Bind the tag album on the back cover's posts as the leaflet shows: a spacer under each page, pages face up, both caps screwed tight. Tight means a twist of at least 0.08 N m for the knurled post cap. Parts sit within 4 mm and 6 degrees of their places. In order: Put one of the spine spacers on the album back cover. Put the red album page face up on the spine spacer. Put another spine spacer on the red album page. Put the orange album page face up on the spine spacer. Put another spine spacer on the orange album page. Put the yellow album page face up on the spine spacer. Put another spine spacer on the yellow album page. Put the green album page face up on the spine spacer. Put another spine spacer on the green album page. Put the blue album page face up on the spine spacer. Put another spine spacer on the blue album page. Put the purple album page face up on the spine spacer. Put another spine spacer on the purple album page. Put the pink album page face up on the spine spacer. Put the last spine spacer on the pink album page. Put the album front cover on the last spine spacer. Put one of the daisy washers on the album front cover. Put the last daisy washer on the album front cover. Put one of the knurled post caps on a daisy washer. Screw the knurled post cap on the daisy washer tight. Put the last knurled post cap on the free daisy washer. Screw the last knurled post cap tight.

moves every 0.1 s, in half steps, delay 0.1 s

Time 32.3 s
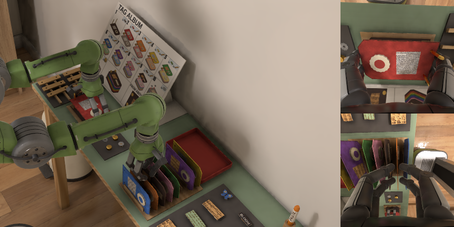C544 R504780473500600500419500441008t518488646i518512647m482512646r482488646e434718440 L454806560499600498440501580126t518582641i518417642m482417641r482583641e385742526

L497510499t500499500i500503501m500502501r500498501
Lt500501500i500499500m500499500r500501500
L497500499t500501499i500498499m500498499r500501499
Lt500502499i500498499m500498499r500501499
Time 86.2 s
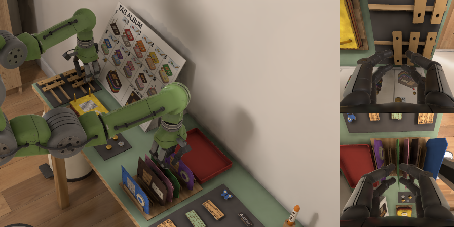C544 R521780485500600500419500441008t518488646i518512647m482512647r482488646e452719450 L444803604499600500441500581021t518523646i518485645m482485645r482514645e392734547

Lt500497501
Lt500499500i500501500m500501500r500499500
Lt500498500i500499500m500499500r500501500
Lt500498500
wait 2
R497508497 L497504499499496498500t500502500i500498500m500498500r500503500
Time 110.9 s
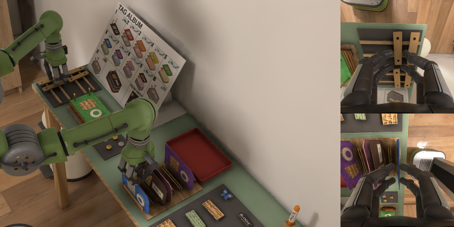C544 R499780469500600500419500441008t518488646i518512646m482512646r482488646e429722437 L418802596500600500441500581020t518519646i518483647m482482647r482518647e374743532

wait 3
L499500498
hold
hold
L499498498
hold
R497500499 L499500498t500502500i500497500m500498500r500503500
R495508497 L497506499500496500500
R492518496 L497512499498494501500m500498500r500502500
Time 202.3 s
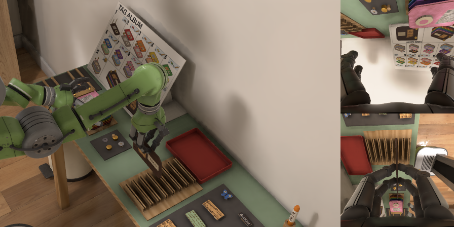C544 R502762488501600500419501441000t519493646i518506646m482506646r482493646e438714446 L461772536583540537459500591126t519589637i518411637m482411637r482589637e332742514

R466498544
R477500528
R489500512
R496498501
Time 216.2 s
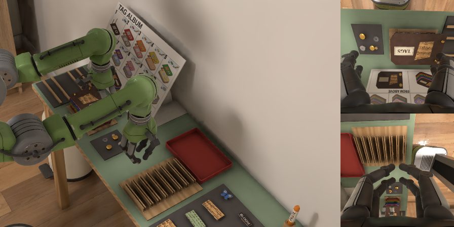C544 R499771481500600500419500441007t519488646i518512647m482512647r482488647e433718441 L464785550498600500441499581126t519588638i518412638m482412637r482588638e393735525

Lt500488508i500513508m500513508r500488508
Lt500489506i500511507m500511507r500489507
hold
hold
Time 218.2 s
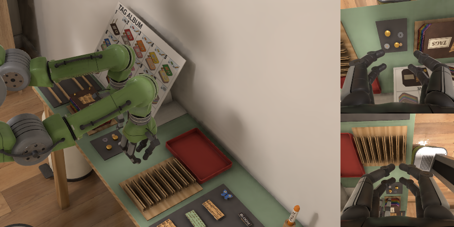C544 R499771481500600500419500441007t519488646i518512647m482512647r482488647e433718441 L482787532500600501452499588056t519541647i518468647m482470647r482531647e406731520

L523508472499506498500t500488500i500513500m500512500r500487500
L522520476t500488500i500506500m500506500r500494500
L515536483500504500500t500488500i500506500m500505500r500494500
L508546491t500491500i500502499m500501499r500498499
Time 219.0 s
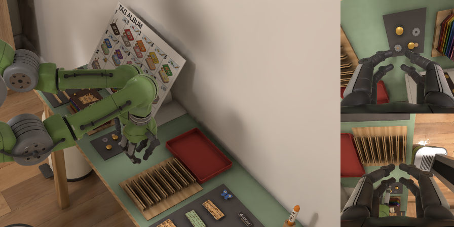C544 R499771481500600500419500441007t519488646i518512647m482512647r482488647e433718441 L487800526500600500456500590023t519522646i518483646m482483646r482517646e411730518

L498500501t500499500i500498500m500499500r500501500
Li500501500m500501500r500499500
Lt500497500i500504499m500504499r500496499
L498502501t500500501i500499500m500499500r500501500
L496512501t500496499i500504499m500504499r500496499
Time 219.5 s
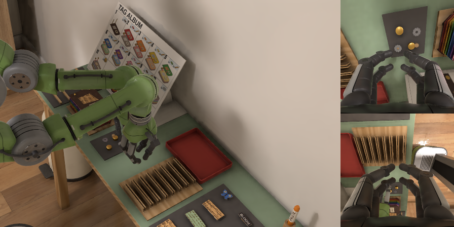C544 R499771481500600500419500441007t519488646i518512647m482512647r482488647e433718441 L488800526500600500456500590018t519519646i518485646m482485646r482515646e411730518

L496518501t500500501i500496501m500496501r500504501
L496518501t500499500
L498516501
L497514499
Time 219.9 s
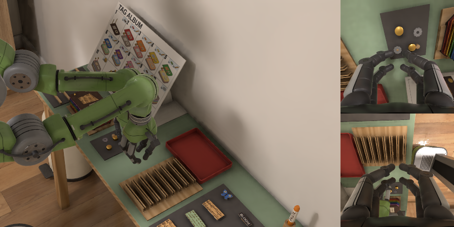C544 R499771481500600500419500441007t519488646i518512647m482512647r482488647e433718441 L487804527500600500456500590019t519518647i518483646m482483646r482517646e411730519

L497508499
L498502501
L498500501
hold
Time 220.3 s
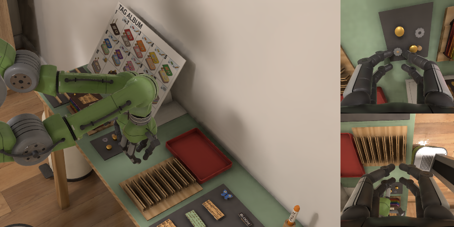C544 R499771481500600500419500441007t519488646i518512647m482512647r482488647e433718441 L487806526500600500456500590020t519518646i518482646m482482646r482518646e411730519

hold
Lt500498500i500502500m500502500r500498500
Lt500495500i500504500m500504500r500496500
Li500505500
Lt500495500i500505500m500505500r500496500
Lt500495500i500505500m500505500r500496500
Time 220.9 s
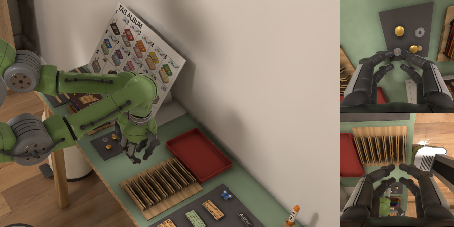C544 R499771481500600500419500441007t519488646i518512647m482512647r482488647e433718441 L487806526500600500456500590013t519514647i518485647m482485646r482515646e411730519

Lt500501500i500499500r500496500
Lm500505500r500496500
Lm500505500r500496500
Lm500505500r500496500
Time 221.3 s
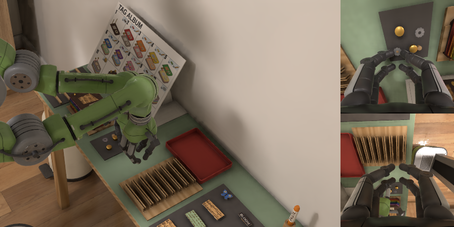C544 R499771481500600500419500441007t519488646i518512647m482512647r482488647e433718441 L487806526500600500456500590013t519514647i518485647m482490647r482510646e411730519

Lm500505500r500495500
Lr500495500
Lt500496499i500505498m500504498r500496498
Lt500493498i500510497m500509496r500492496
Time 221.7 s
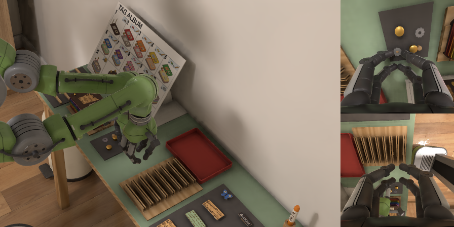C544 R499771481500600500419500441007t519488646i518512647m482512647r482488647e433718441 L487806526500600500456500590013t519514647i518485646m482494647r482507647e411730519

hold
Lt500495498
Lm500508496
hold
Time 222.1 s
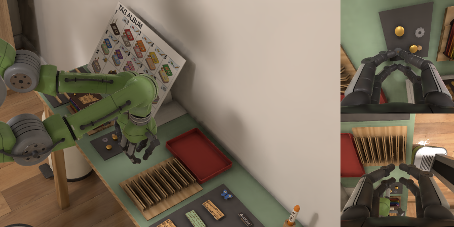C544 R499771481500600500419500441007t519488646i518512647m482512647r482488647e433718441 L488806526500600500456500590004t519510645i518490645m482495646r482507646e411730519

hold
L496494501
L496486501
L498476501
L497470499i500505498
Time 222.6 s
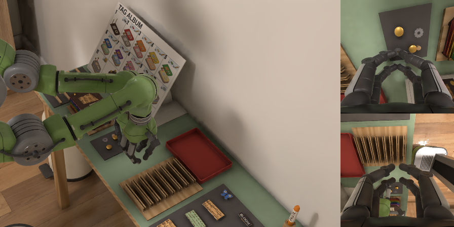C544 R499771481500600500419500441007t519488646i518512647m482512647r482488647e433718441 L487804527500600500456500590004t519510645i518490645m482495646r482507646e411730518

L497454499
L497436503500498500500e501498502
L488430521e494500508
L473436542499496503500e486502517
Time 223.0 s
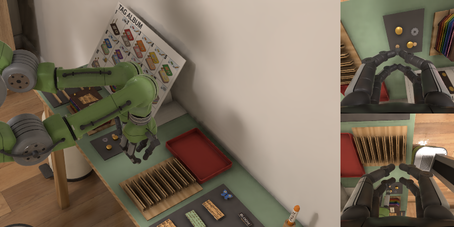C544 R499771481500600500419500441007t519488646i518512647m482512647r482488647e433718441 L487793527501600500455500589004t519510645i518490645m482495646r482507646e409731519

L460460565499492503500
L450486581501492502500
L446498588500492500500
L446500586500492500500
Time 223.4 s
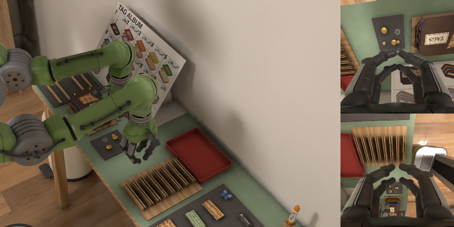C544 R499771481500600500419500441007t519488646i518512647m482512647r482488647e433718441 L478786542500600500451500587004t519510645i518490645m482495646r482507646e402733524

L445500585501492502500
L447498586501494502500
L447500586501494502500
L449500583502492499500
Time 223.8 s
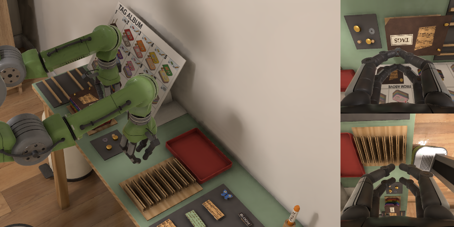C544 R499771481500600500419500441007t519488646i518512647m482512647r482488647e433718441 L466786561500600499446501584004t519510645i518490645m482495646r482507646e396735530

L454498573502494499500
L459498563501494502500
L467502548
L477504534502496499500
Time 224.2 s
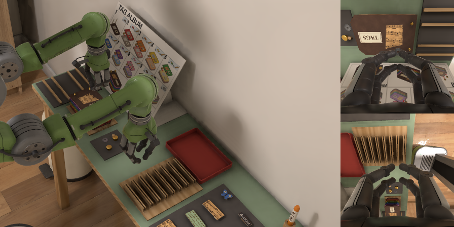C544 R499771481500600500419500441007t519488646i518512647m482512647r482488647e433718441 L457787576500600499442501581004t519510645i518490645m482495646r482507646e393735535

L487512519502498499500
L494516508
L497510503
hold
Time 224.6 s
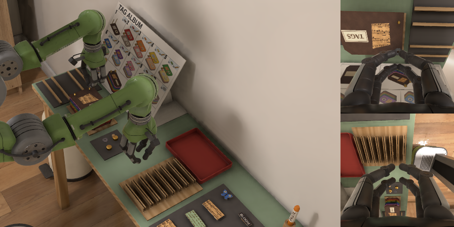C544 R499771481500600500419500441007t519488646i518512647m482512647r482488647e433718441 L454789581500600500441500581004t519510645i518490645m482495646r482507646e392735536

hold
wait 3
L499498496
hold
hold
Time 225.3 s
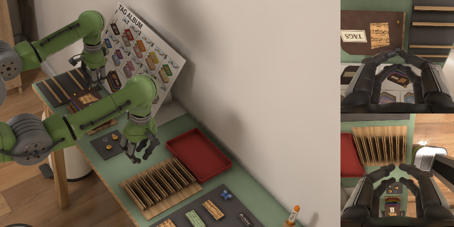C544 R499771481500600500419500441007t519488646i518512647m482512647r482488647e433718441 L454789580500600500441500581004t519510645i518490645m482495646r482507646e392735535

hold
L500502500
L500508500
L499510498
L497508499
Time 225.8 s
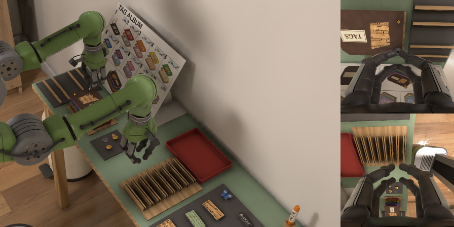C544 R499771481500600500419500441007t519488646i518512647m482512647r482488647e433718441 L455791580500600500441500581004t519510645i518490645m482495646r482507646e392736535

L497508499
L497508499
hold
hold
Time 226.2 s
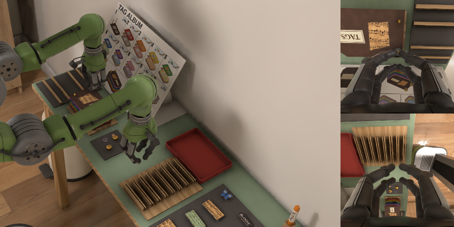C544 R499771481500600500419500441007t519488646i518512647m482512647r482488647e433718441 L454793580500600500441500581004t519510645i518490645m482495646r482507646e392736535

Lt500499500i500502499m500503498r500496498
Lt500503500i500498500m500496499r500503499
Lt500505501i500495501m500491500r500508500
Lt500505501i500494501m500491500r500508500
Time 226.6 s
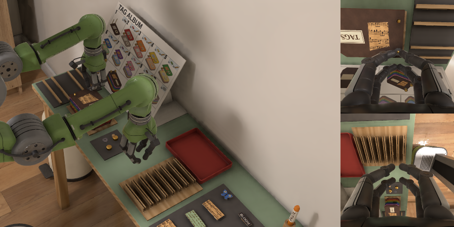C544 R499771481500600500419500441007t519488646i518512647m482512647r482488647e433718441 L454793580500600500441500581007t519512646i518489645m482492646r482509646e392736535

Lm500493501r500507501
Li500498501
hold
hold
L499486498500496500500
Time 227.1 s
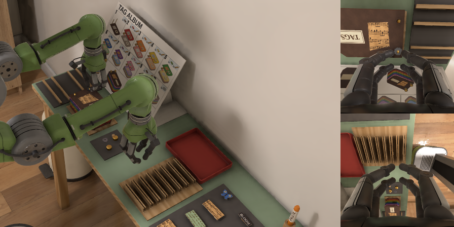C544 R499771481500600500419500441007t519488646i518512647m482512647r482488647e433718441 L454793580500600500441500581015t519515646i518485647m482485646r482515646e392736535

L499474496500492500500r500499500
L500470487500484500500
L503472478500476500500
L504484472500460500500
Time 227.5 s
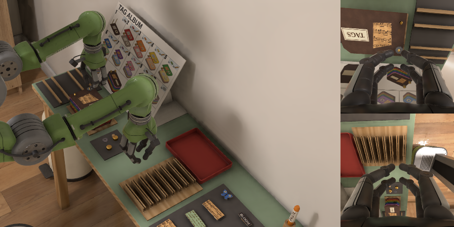C544 R499771481500600500419500441007t519488646i518512647m482512647r482488647e433718441 L455788578500600500434500575015t519515647i518485647m482485646r482515646e392735534

L506494465500444500500
L508498453500428500500e496504482
L509498443500418500500e495506478
L509500436498412501500
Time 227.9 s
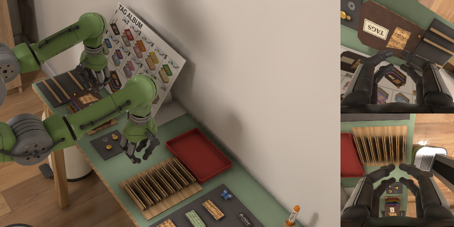C544 R499771481500600500419500441007t519488646i518512647m482512647r482488647e433718441 L457786570500600501407500537015t519515647i518485647m482485646r482515646e390736530

L510500434499410498500
L510500434500410500500
L510498434498408501500
L511498436497408499500
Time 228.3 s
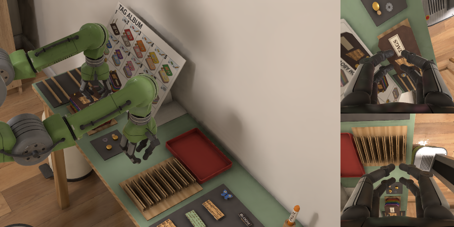C544 R499771481500600500419500441007t519488646i518512647m482512647r482488647e433718441 L460786553500600501407500462015t519515647i518485647m482485646r482515646e389734525

L509500436499410498500
L510500438500410500500
L510500438500410500500e501494485
L510500444499414498500e502498487
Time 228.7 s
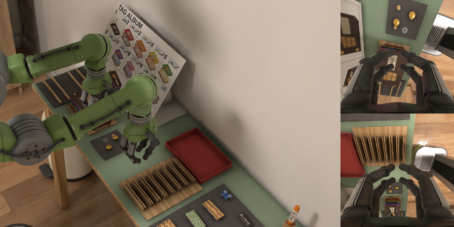C544 R499771481500600500419500441007t519488646i518512647m482512647r482488647e433718441 L463786540500600501452501412015t519515647i518485647m482485646r482515646e388732520

L508500451497420499500
L504502465497432499500
L501508477500444500500
L503522476500456500500
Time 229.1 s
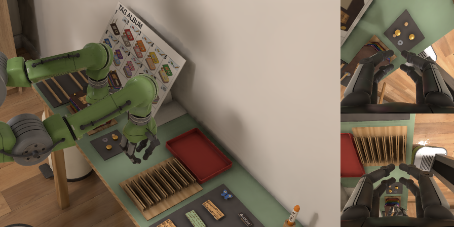C544 R499771481500600500419500441007t519488646i518512647m482512647r482488647e433718441 L464788532500600500503500400015t519515647i518485647m482485646r482515646e388731518

L503536476499464498500
L501546485499468498500
L498552494500470500500
L497544499500476500500
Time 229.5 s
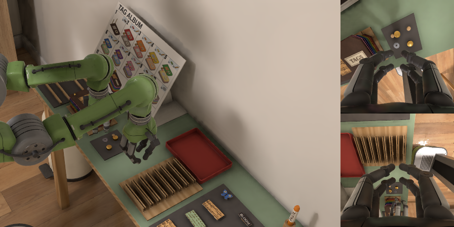C544 R499771481500600500419500441007t519488646i518512647m482512647r482488647e433718441 L465797528499600500529500404015t519515647i518485647m482485646r482515646e389733517

L498532501499484498500
L498516501499492498500
hold
hold
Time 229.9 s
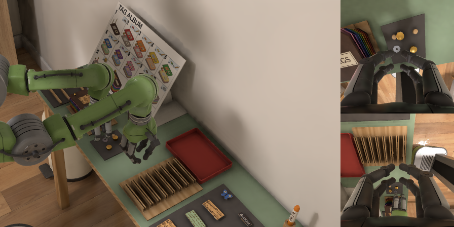C544 R499771481500600500419500441007t519488646i518512647m482512647r482488647e433718441 L465802528500600500536500407015t519515647i518485647m482485646r482515646e389734517

hold
hold
L498500501
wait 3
L496508501
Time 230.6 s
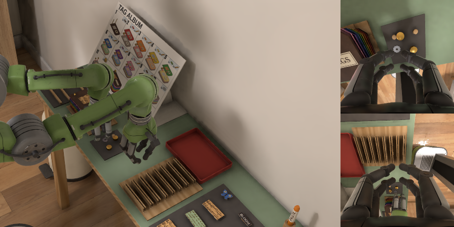C544 R499771481500600500419500441007t519488646i518512647m482512647r482488647e433718441 L465802528500600500536500407015t519515647i518485647m482485646r482515646e389734517

L494518502
L496520501
L498516501
L498514501
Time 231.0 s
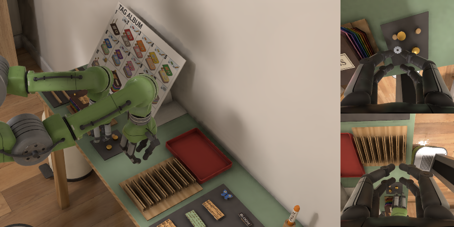C544 R499771481500600500419500441007t519488646i518512647m482512647r482488647e433718441 L465806529500600500536500407015t519515647i518485647m482485646r482515646e389735517

L497512499
L497506499
hold
hold
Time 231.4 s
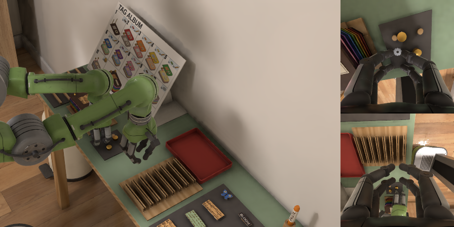C544 R499771481500600500419500441007t519488646i518512647m482512647r482488647e433718441 L465808529500600500536500407014t519515647i518485647m482485646r482515646e389735517

L498500501
L498502501
L498504501
L497506499
Lt500495500i500505500m500505500r500495500
hold
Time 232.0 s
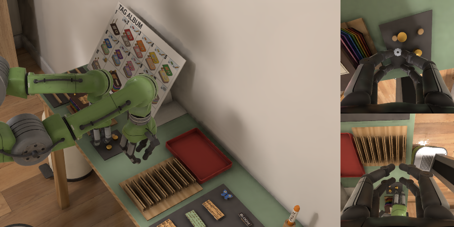C544 R499771481500600500419500441007t519488646i518512647m482512647r482488647e433718441 L465808529500600500536500407013t519515647i518485647m482485646r482514646e389735517

L497504499t500495500
Lt500495500i500505500m500505500r500495500
Lt500495500i500505500m500505500r500495500
L497502499t500495500i500501500m500505500r500495500
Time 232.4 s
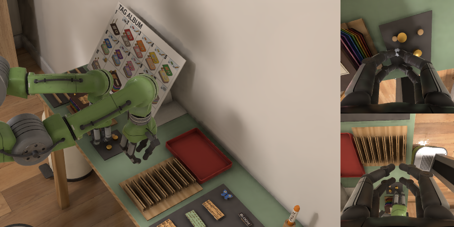C544 R499771481500600500419500441007t519488646i518512647m482512647r482488647e433718441 L465808529500600500536500407004t519509647i518489647m482492647r482507647e389735517

Lt500499499i500502499m500503500r500498500
Lt500496498i500507497m500504498r500496498
Lt500494497i500511496m500507496r500492496
hold
Lr500493497
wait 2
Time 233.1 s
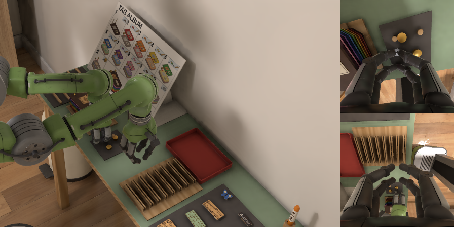C544 R499771481500600500419500441007t519488646i518512647m482512647r482488647e433718441 L465808529500600500536500407004t519509647i518489647m482494646r482506646e389735517

L497494499
L496486499
L498476501500504500500
L498466501500512500500
